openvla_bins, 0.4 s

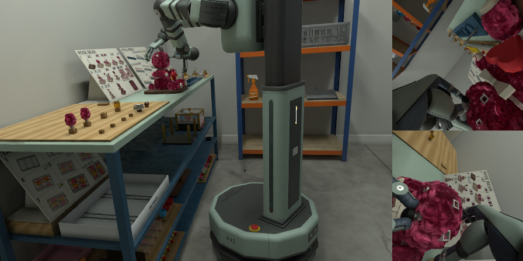R -234 -418 1685, -5 90 44, -83 21 -52, 81, tips 12 -10 103, 18 89 104, 4 89 105, -11 90 102. L -145 -425 1643, -93 -5 37, -37 32 -87, 3, tips 14 -27 104, 14 -49 106, 5 -37 57, -8 -35 50. Base. Camera 1026, -7 -96 -28

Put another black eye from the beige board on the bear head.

128 128 128 128 128 128 255 128 128 128 128 128 128 128 128 128 128 128 128 126 128 128 128 128 128 0 128 128 128 128 128 128 128 128 128 128 128 128 128 128 128
